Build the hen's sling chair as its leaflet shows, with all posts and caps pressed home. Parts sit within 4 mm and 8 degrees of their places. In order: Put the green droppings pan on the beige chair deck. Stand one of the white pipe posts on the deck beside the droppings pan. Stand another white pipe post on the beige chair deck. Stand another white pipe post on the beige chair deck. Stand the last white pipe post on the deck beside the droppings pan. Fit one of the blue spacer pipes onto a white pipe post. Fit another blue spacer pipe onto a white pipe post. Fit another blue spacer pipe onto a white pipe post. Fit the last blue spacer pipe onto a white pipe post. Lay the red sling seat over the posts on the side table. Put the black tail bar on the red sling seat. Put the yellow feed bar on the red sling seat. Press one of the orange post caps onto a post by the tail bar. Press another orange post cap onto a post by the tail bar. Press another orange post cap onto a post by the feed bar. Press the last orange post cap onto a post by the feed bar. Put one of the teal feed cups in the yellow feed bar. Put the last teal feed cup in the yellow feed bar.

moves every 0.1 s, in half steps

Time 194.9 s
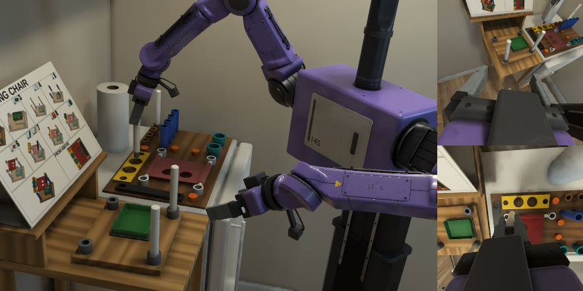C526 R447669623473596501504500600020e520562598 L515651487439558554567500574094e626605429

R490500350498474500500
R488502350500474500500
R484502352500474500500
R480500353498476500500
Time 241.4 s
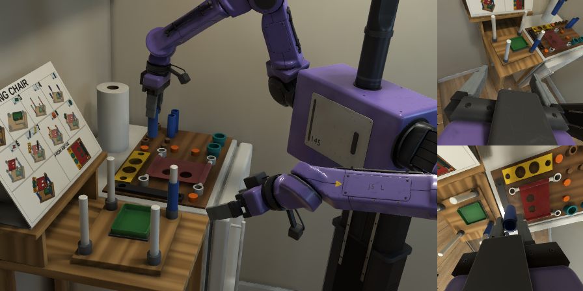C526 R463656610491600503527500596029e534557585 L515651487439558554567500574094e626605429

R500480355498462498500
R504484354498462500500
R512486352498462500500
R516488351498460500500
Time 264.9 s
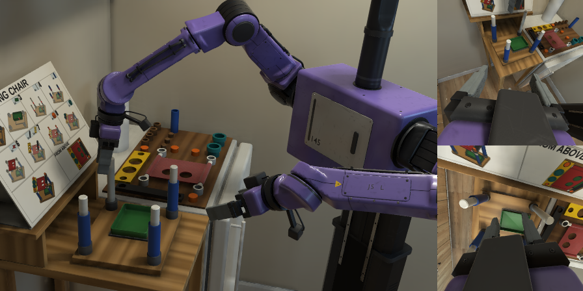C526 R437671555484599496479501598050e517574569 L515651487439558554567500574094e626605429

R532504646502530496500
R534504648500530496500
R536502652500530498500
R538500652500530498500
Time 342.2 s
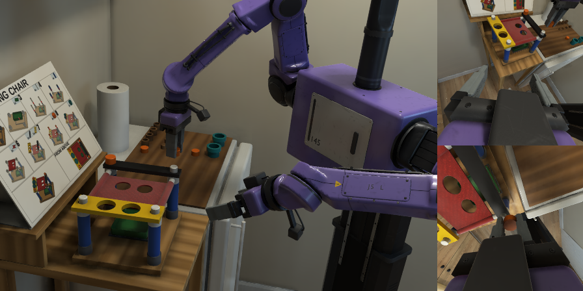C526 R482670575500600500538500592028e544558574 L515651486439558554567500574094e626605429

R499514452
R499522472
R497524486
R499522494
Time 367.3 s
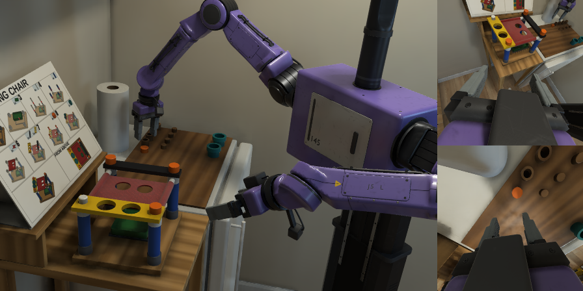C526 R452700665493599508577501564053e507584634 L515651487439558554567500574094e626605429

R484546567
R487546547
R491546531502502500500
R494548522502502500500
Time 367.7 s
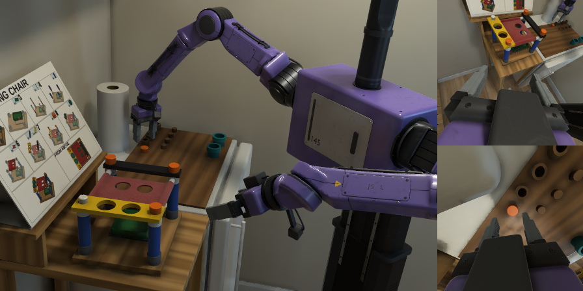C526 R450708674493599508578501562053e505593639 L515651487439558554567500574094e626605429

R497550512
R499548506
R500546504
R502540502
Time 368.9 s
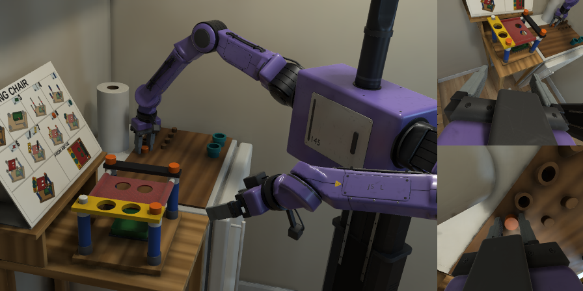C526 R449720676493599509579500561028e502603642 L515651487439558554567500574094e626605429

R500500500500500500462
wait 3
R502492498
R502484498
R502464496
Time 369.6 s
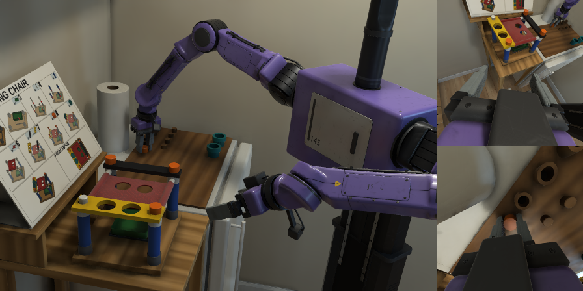C526 R450718676492599509579500561028e502602641 L515651487439558554567500574094e626605429

R503446492
R508424481500498500500
R511410465
R514406435500494500500e526408458
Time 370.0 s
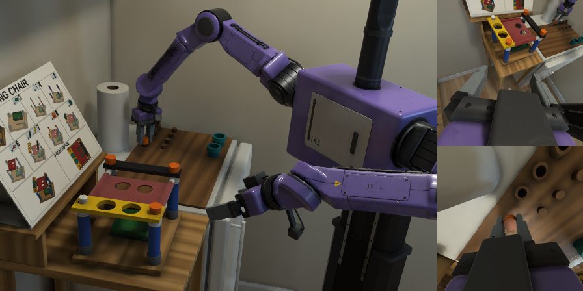C526 R450707672492599509578501562028e504594639 L515651487439558554567500574094e626605429

R517410409500490500500
R517418387500486498500
R516426375500486498500
R514430371500486498500
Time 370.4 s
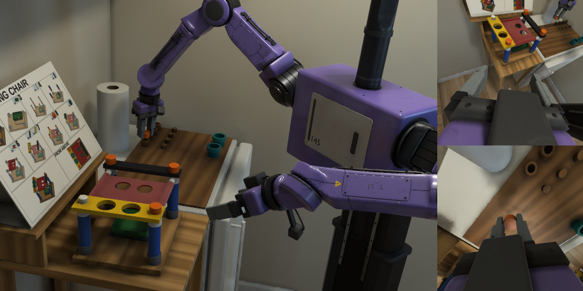C526 R453695656491599509574501567028e508579629 L515651487439558554567500574094e626605429

R513432369500486498500
R513432369498484498500
R513432369498484498500
R511434368498484500500
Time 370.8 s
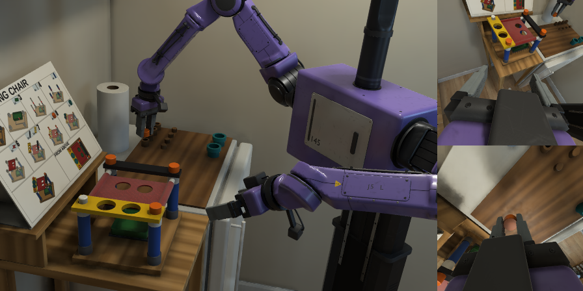C526 R455684636491599508569500573028e513569617 L515651487439558554567500574094e626605429

R511436366500484500500
R509438364500484500500
R507440362500484498500
R503444360498484498500e540474440
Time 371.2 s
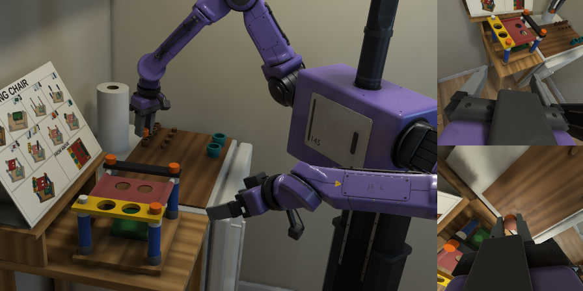C526 R456674616490599508562500578028e520562605 L515651487439558554567500574094e626605429

R500448357498484498500e533482445
R490460356498484498500
R478470357500484500500
R467484358500482500500
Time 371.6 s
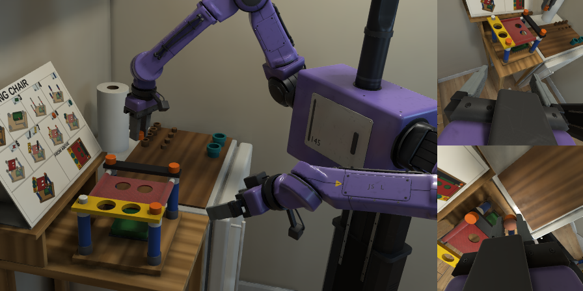C526 R454668594490599507556500583028e524560596 L515651487439558554567500574094e626605429

R459496357498482500500
R455502357498482500500
R453506357498484500500
R453504359498484500500
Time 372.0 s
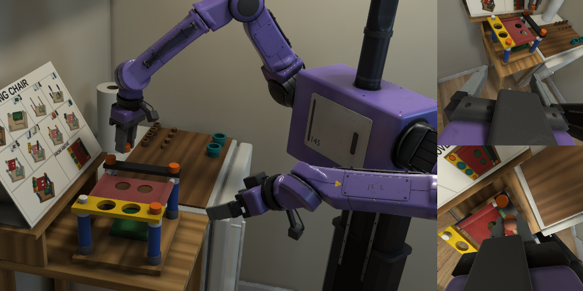C526 R447668573490599506548500588028e520564586 L515651487439558554567500575094e626605429

R453502361498484500500
R451500361498482500500
R449500359500482500500
R451498361500482502500
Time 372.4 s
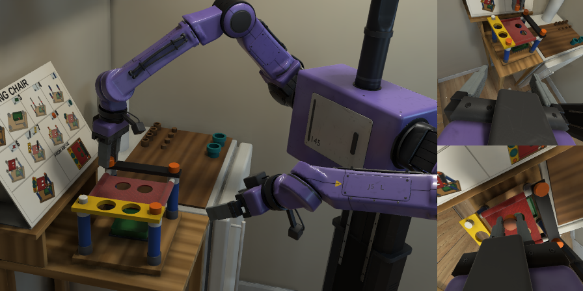C526 R439668551490599505540499592028e514572577 L515651487439558554567500575094e626605429

R453498365500484502500
R458500377498486502500
R462504392498488500500
R470508415498490500500
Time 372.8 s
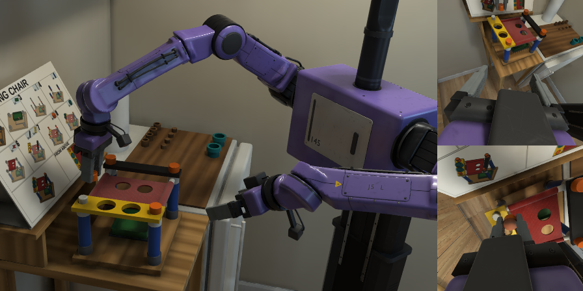C526 R433668532489599504533500594028e509584568 L515651486439558554567500575094e626605429

R476514435498492502500
R484520458498494502500
R492524475
R497524488
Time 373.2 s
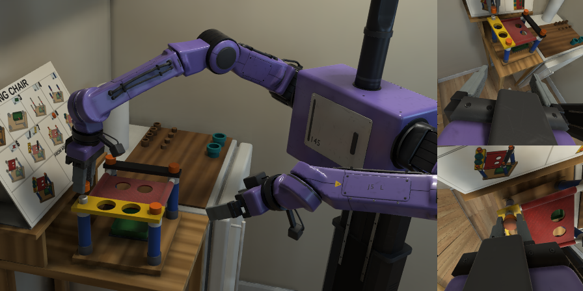C526 R430671525489599503530500595028e506592564 L515651487439558554567500574094e626605429

R498522496
hold
R498510500
hold
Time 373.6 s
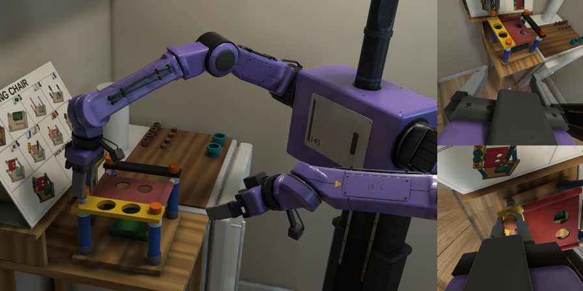C526 R430673525489599503530501595028e505594564 L515651487439558554567500574094e626605429

hold
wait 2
R500502500
R500504500
R500506500
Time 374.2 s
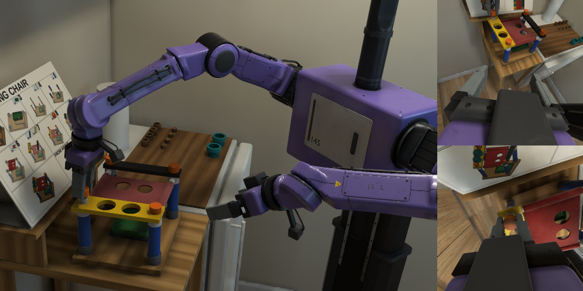C526 R430674525489599503530501595028e505594564 L515651487439558554567500574094e626605429

R500508500
R500508500
R500510500
R500510500
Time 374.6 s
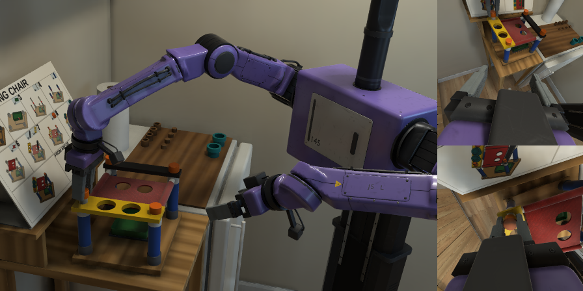C526 R430675525489599503530501595028e505595564 L515651487439558554567500574094e626605429

R502508500
R500506500
hold
R500504500
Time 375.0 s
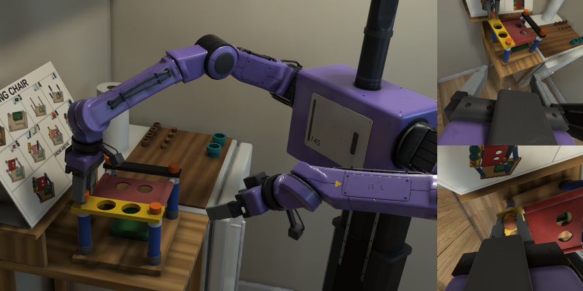C526 R430676525489599503530501595028e505595563 L515651487439558554567500574094e626605429

hold
hold
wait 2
R500502500
R500504500
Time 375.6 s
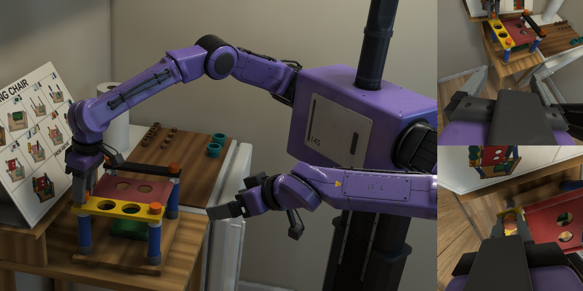C526 R430677525489599503530501595028e505595563 L515651487439558554567500574094e626605429

R500508500
R500510500
R500512500
R502512500
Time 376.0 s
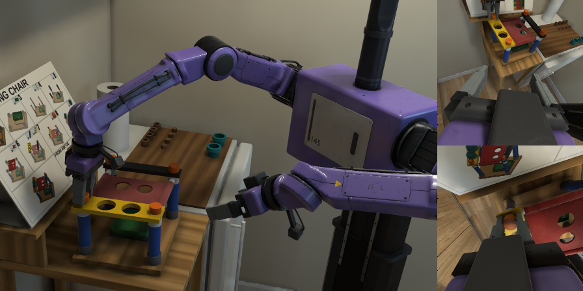C526 R430678525489599503530501595028e504596563 L515651487439558554567500574094e626605429

R502512502
R502514502
R500516500
R500518500
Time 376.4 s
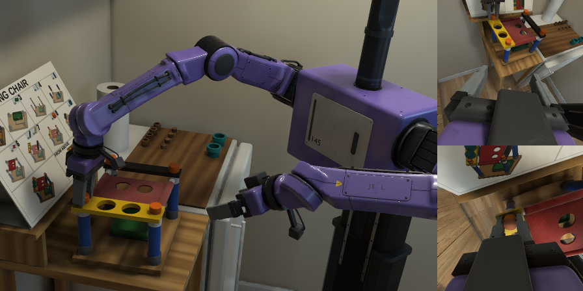C526 R430679525488599503530501595028e504596563 L515651487439558554567501574094e626605429

R500520500
hold
hold
R502514498
R502510498
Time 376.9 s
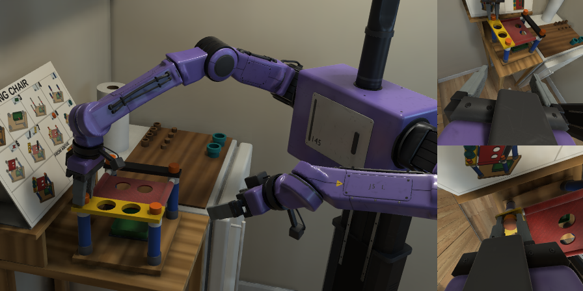C526 R430679525488599503530501595028e504597563 L515651487439558554567501574094e626605429

R502506496
R502502496
hold
R502500496
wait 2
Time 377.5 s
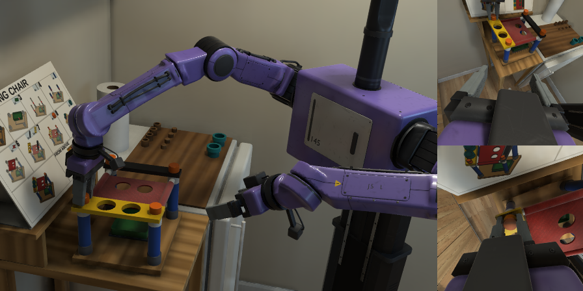C526 R430679525488599503530500595028e504596563 L515651487439558554567500574094e626605429

R502500498500500500509
R502498498
R502496498500500500509
R502492498500498500509
R502492498500498500509
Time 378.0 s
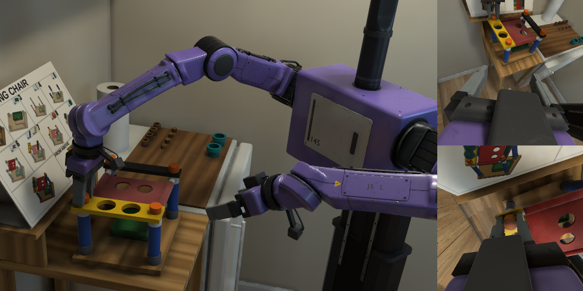C526 R430679525488599503530500595029e505596563 L515651487439558554567500574094e626605429

R502490498500498500509
R502490498500500500509
R502490498500500500509
R502492500500500500509
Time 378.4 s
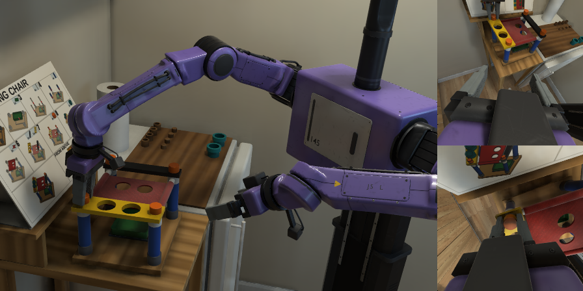C526 R430678525489599503530500596029e505596563 L515651487439558554567500574094e626605429

hold
R500494500500500500509
R500496500
hold
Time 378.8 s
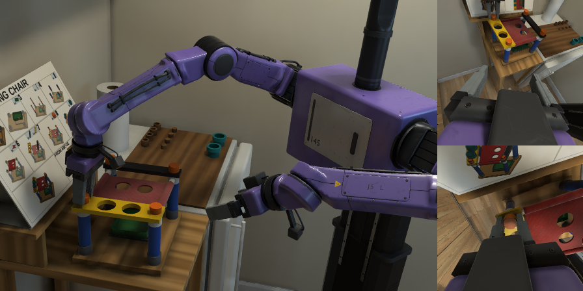C526 R430678525489599503530500596029e505596563 L515651487439558554567500574094e626605429

R500496500500500500523
hold
R502500500500500500500
hold
hold
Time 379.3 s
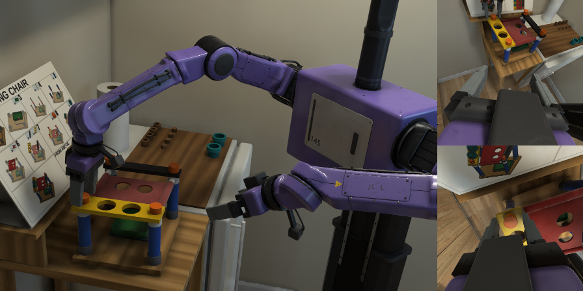C526 R430677525489599503530500596052e505596563 L515651487439558554567500574094e626605429

hold
R500494500
R500484500500500500522
R505466507
R512454517
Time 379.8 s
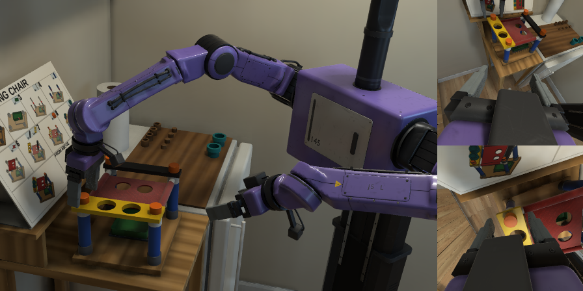C526 R430675525489599503530500596074e505595563 L515651487439558554567500574094e626605429

R528458547498500498500
R543472576498500496500
R558488606
R566496625499500494500
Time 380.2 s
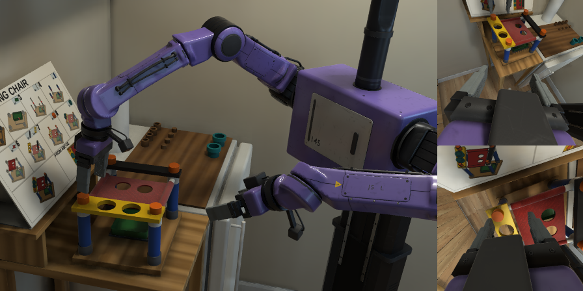C526 R435670534490599502529501596074e509583569 L515651486439558554567500574094e626605429

R572498633499500494500
R573496636499500492500
R576496632499500492500
R574498630499500492500
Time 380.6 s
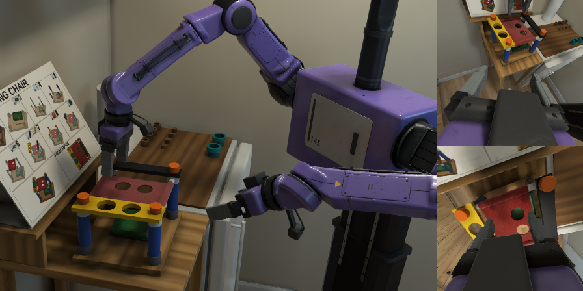C526 R446670554492600501529501596074e516570580 L515651487439558554567500574094e626605429

R574500626499500492500e536448582
R572502625501500492500e534456582
R572502629501500492500e538460582
R574502634501500492500
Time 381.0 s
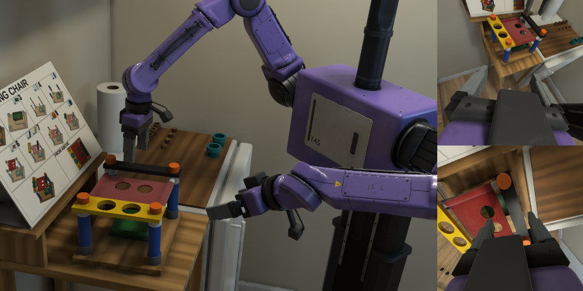C526 R457670573496600500529501596074e521562593 L515651487439558554567500574094e626605429

R571504635499500494500
R569508635499500494500
R570514631
R572522629501500494500e538484548
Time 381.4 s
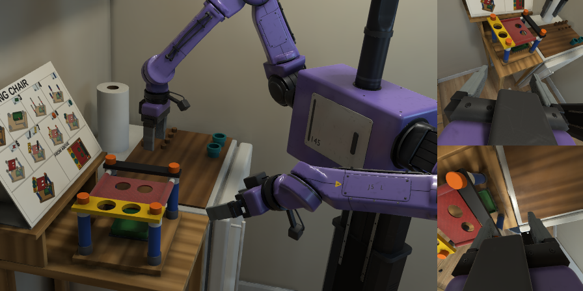C526 R468671594498600499529501596074e528558605 L515651487439558554567500574094e626605429

R574530630e530488523
R572536631e518492506
R570544631e504498500
R570550631e491504505
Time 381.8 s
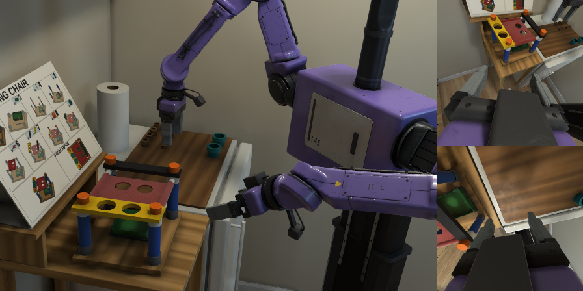C526 R479676614500600499529501596074e532556609 L515651487439558554567500574094e626605429

R566554631e479512512
R562552632e470516521
R560548632e465520531
R562544632e466522539
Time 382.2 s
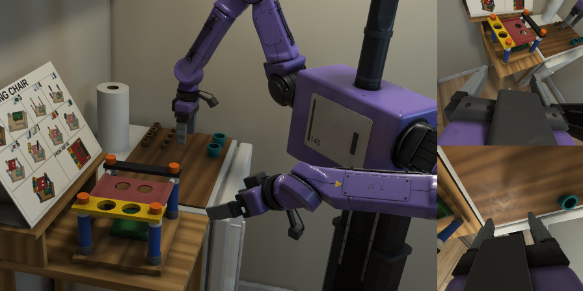C526 R489684633500600499529501596074e529558612 L515651487439558554567500574094e626605429

R566544631e467526549
R570546631e468532557
R572548631e470538565
R570548631e471542570
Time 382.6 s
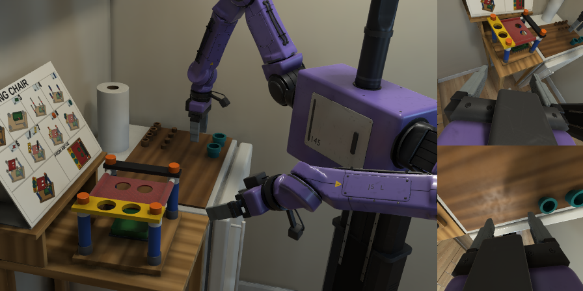C526 R499691653500600499529501596074e524563621 L515651487439558554567500574094e626605429

R567546623e473546568
R558546610e476548564
R548544589e477546554
R536542570e478544546
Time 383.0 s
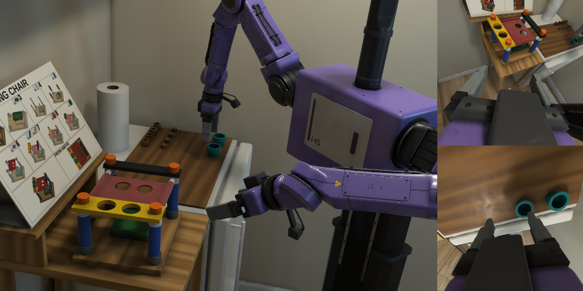C526 R508698670500600499529501596074e520570632 L515651487439558554567500574094e626605429

R523540548e476540536
R513542533e475540528
R506544521e476540524
R505546513e476540520
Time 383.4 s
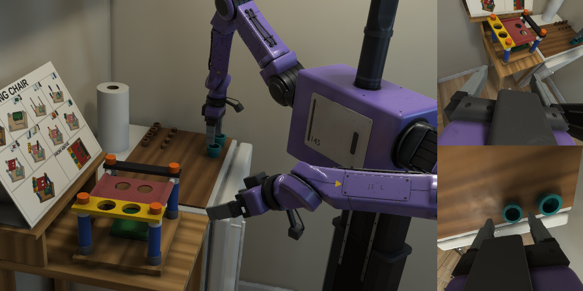C526 R511705676501600499529501596074e517576637 L515651487439558554567500574094e626605429

R503548506e476540520
R502548502e478538518
R502542498e481534514
R502532498e485526511
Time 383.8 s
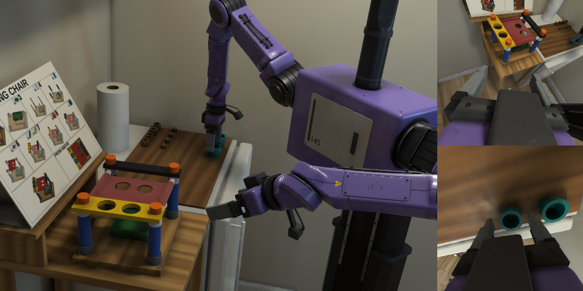C526 R511712677501600499529500596074e513582640 L515651487439558554567500574094e626605429

R502520498e491516505
Re496508504
hold
hold
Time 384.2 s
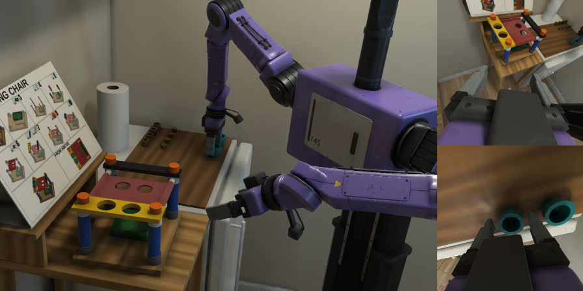C526 R512715677501600500529500596074e512584641 L515651487439558554567500574094e626605429

hold
hold
R500500500500502500460
R500498500500502500460
R500498500500500500460
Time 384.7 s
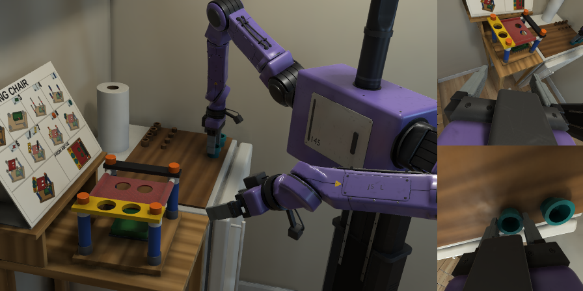C526 R512715677500600500530500595052e512584641 L515651487439558554567500574094e626605429

R500500500500500500490
R500500500500500500490
R500500500500500500490
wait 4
R500494498
R500484498e496492484
R500466498e491482467
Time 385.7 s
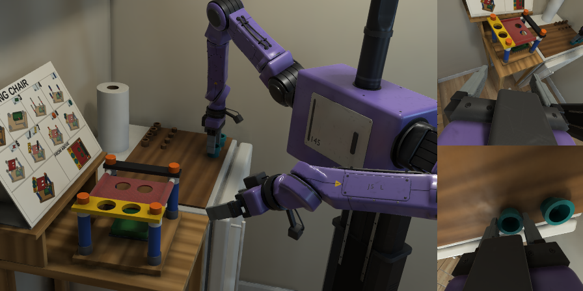C526 R512714677501600500530500596052e512584640 L515651487439558554567500574094e626605429

R500448496e490472453
R495428485e494456435
R489414469e500444418
R475410441500498500500e504438398
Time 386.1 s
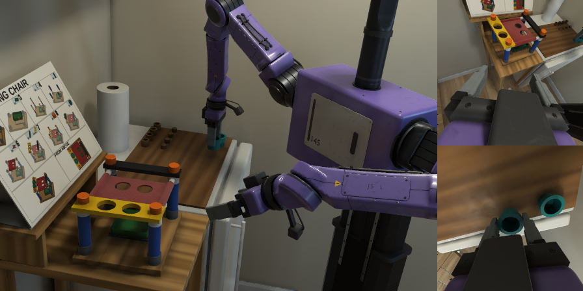C526 R511705675500600500530500596052e511578631 L515651487439558554567500574094e626605429

R464412414500496500500e507438380
R454422395e510446370
R447432382498496500500e517454365
R445438378498496500500e525464362
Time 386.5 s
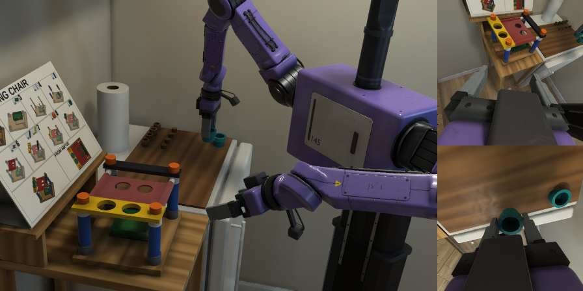C526 R505692661500600501528499596052e512569612 L515651487439558554567500574094e626605429

R446438374498496500500e535470361
R448440374498494500500e545476362
R450440373
R452440373
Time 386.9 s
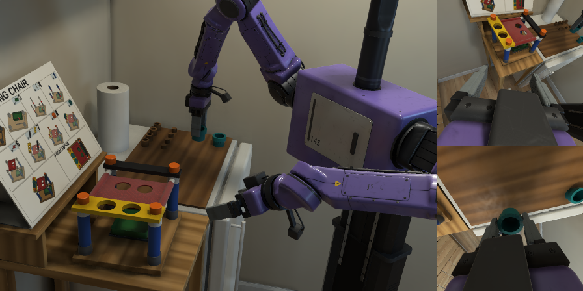C526 R496682642500600500526500597052e518564590 L515651487439558554567500574094e626605429

R450438373498496500500
R452440375498496500500
R450442377498494500500
R451442379
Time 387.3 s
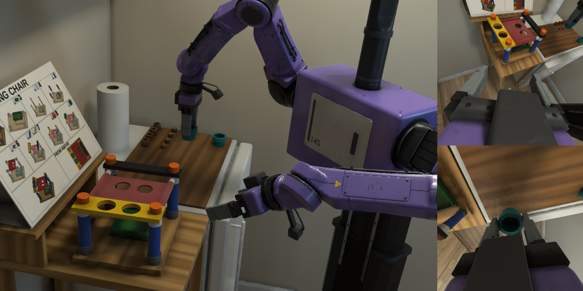C526 R489673623500600501524499597052e530563573 L515651487439558554567500574094e626605429

R451442381498496500500e569494452
R448446376498496500500e562486480
R444454372e548478507
R438468368e526480519
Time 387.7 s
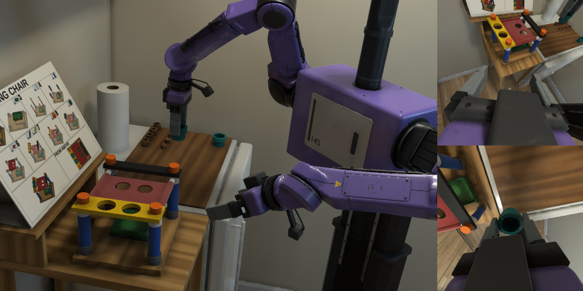C526 R481665604500600500522499598052e540562567 L515651486439558554567500574094e626605429

R437482365e506488521
R437494361e489496513
R439500358e479504510
R441498358e469506507
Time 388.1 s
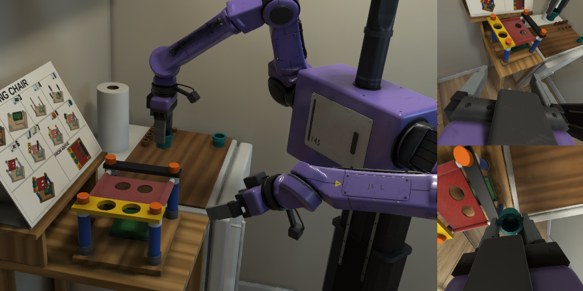C526 R472663584501600501522499598052e540561569 L515651487439558554567500574094e626605429

R441494360e464512501
R441494362e456518498
R439496364e451526491
R437500363
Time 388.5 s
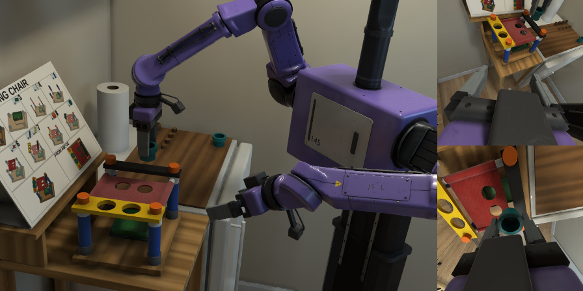C526 R463663563501600501521499598052e534564568 L515651487439558554567500575094e626605429

R433502363
R435504365e438552476
R436504367e436558476
R442502376
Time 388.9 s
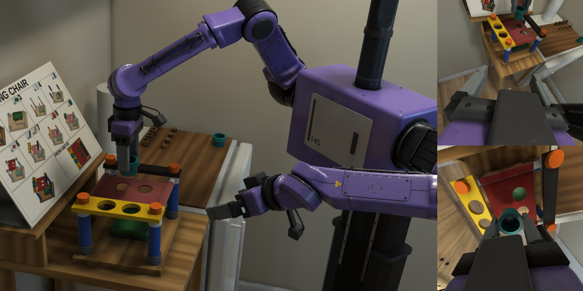C526 R453663542501600501521499598052e525571564 L515651486439558554567500575094e626605429

R447502384
R457506405
R465512424
R475520449
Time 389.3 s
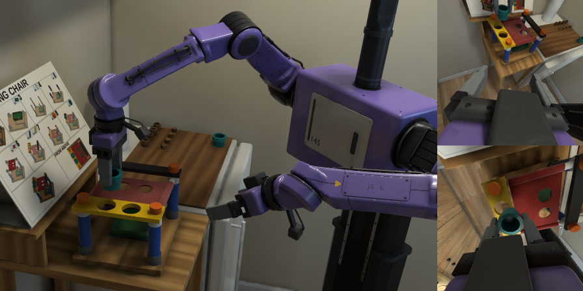C526 R446664527501600500521499598052e518581560 L515651486439558554567500575094e626605429

R483526466
R490532481
R495534489
R498530496
